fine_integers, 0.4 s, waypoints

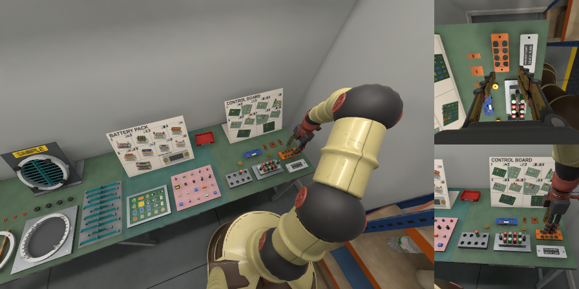R 541 -297 127, 1 -1 -100, -96 -28 -1, 56. Base. Camera 49 184 941, 55 -3 -83, -5 -100 0
54148,-29716,12690,25103,-18863,185,5610,0,0,0

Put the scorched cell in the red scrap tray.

45409,-17501,12464,25121,-18880,-37,2971,15,9,0
